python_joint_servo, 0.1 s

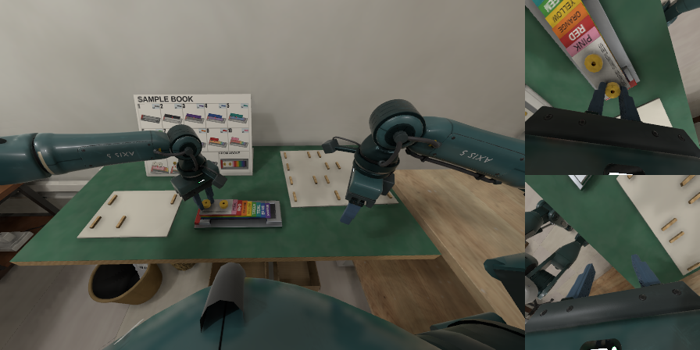R joints 74 68 -66 133 -88 101 11, 327 -253 1027, 0 0 -100, 80 -60 0, 66. L joints 94 30 -104 98 -88 78 105, 457 104 949, 0 0 -100, -60 80 0, 24. Torso joints 432. Base. Camera 111 -13 1365, 72 -11 -68, -16 -99 0
right.servo_j([1.298, 1.187, -1.154, 2.322, -1.532, 1.757, 0.186])
right.gripper.move(0.066)
left.servo_j([1.636, 0.524, -1.811, 1.716, -1.544, 1.358, 1.827])
left.gripper.move(0.024)
torso.move(0.432)
base.move(0.000, 0.000, 0.000)

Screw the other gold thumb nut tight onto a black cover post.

right.servo_j([1.297, 1.188, -1.155, 2.321, -1.533, 1.756, 0.185])
left.servo_j([1.625, 0.521, -1.800, 1.710, -1.552, 1.366, 1.400])
left.gripper.move(0.000)
